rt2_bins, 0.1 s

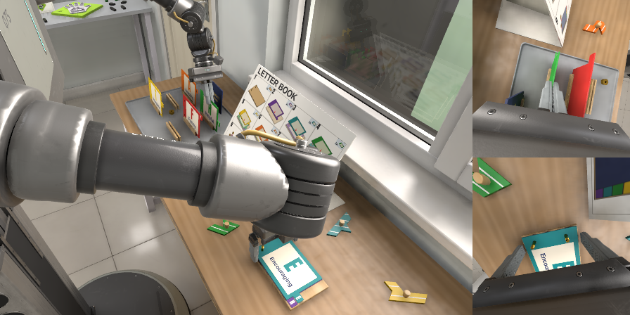R 514 -175 25, 0 0 -100, 98 17 0, 110. L 518 409 100, -1 -45 -89, -98 -17 10, 1. Base. Camera 271 -577 730, 25 70 -67, 94 -33 0

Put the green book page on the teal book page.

0 128 127 129 128 128 128 0 128 128 128 128 128 128 255 128 128 128
